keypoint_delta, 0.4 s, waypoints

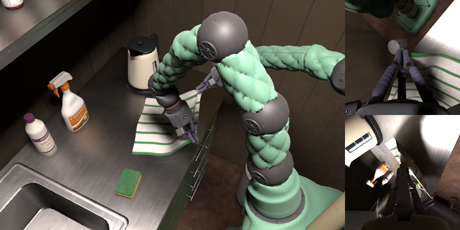R 116 813 813, -66 75 9, 74 66 -10, 4. L 81 822 576, 48 84 -25, -77 27 -57, 4. Camera 1857, 0 77 64, 100 0 0

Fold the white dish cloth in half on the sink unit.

R535400443508504524501498521 L508407470493498487489501478
